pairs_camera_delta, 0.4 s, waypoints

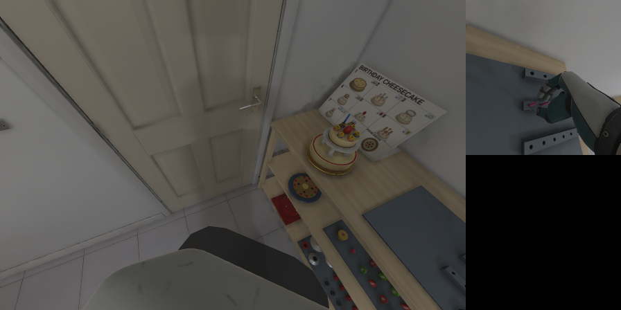R 788 310 516, 0 59 80, 99 9 -7, 16, tips 15 31 124, 23 62 126, 6 62 125, -10 41 66, -22 39 60. Base. Camera 696, 0 -60 -80

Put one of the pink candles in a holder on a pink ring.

position x=+1 y=+14 z=+19 grip=+1 index index_x=+0 index_y=+0 index_z=+0 middle middle_x=+0 middle_y=+0 middle_z=+0 ring ring_x=+0 ring_y=+0 ring_z=-1 little little_x=+0 little_y=+0 little_z=+0 | base forward=+0 left=+0 turn_left=+0.0
